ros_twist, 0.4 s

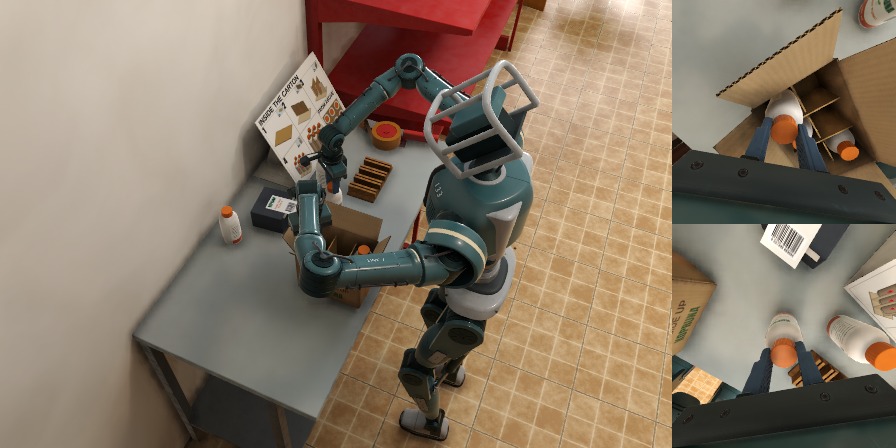R 486 -109 1003, 0 0 -100, 77 -64 0, 32. L 435 162 1066, 0 0 -100, -72 -69 0, 33. Base. Camera -48 1089 2432, 25 -58 -78, -92 -39 -1

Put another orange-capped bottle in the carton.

right_twist: {linear: {x: 0.000, y: 0.000, z: 0.000}, angular: {x: 0.00, y: 0.00, z: 0.00}}
right_gripper: {position: 0.011}
left_twist: {linear: {x: 0.001, y: 0.000, z: -0.026}, angular: {x: 0.00, y: 0.00, z: 0.00}}
left_gripper: {position: 0.023}
cmd_vel: {linear: {x: 0.000, y: 0.000}, angular: {z: 0.000}}
